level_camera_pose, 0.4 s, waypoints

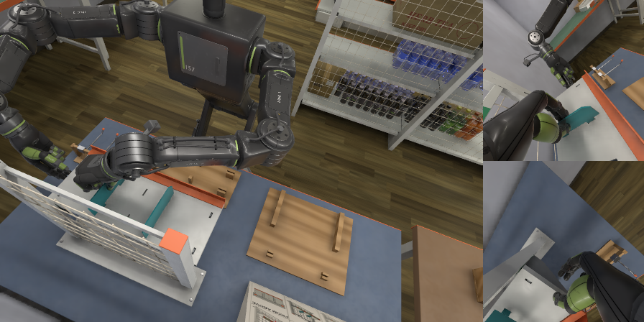R -419 641 362, 86 39 -34, -38 92 10, 30, tips 15 24 124, 23 69 126, 6 69 126, -10 40 66, -22 40 59. L -270 587 297, -11 99 -9, 96 8 -28, 0, tips 15 -40 124, 24 -52 125, 6 -54 125, -10 -43 56, -22 -41 51. Base. Camera 1632, 9 83 56, 99 -11 0
R395660340586539466462592510030t500500500i500500500m500500500r500500500l500500500 L433647324489599491596508472000t500500500i500500500m500500500r500500500l500500500 B500500500

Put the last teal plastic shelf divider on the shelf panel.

Rm500501500l500500499 L433648324t503482493i498509497m499508496r500501500l501501501
